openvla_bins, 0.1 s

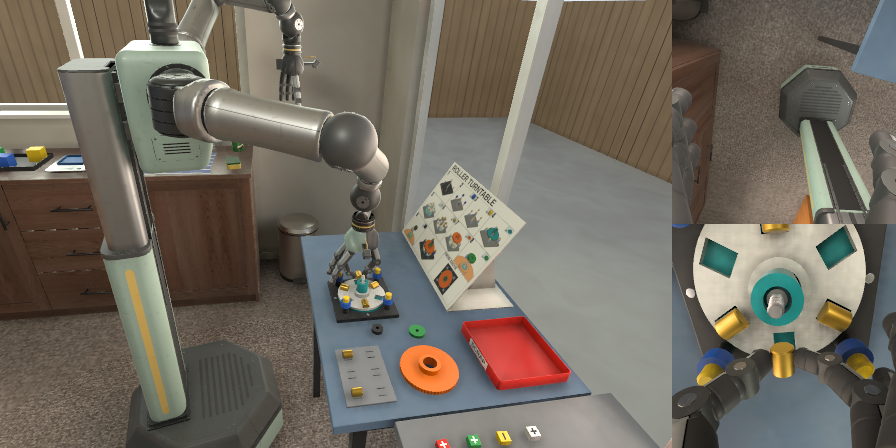R 63 136 1082, -4 88 48, -99 4 -16, 13, tips 0 -17 144, 23 78 145, 0 14 146, -23 78 146. L -148 -421 1329, -4 87 48, 34 47 -82, 126, tips 0 76 145, 23 -74 147, 0 -74 147, -23 -74 147. Base. Camera 696, 4 -87 -48

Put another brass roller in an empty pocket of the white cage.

128 128 128 128 128 128 0 128 128 128 128 128 128 128 128 128 128 128 128 128 128 128 128 128 128 255 128 128 128 128 128 128 128 128 128 128 128 128 128 128 128
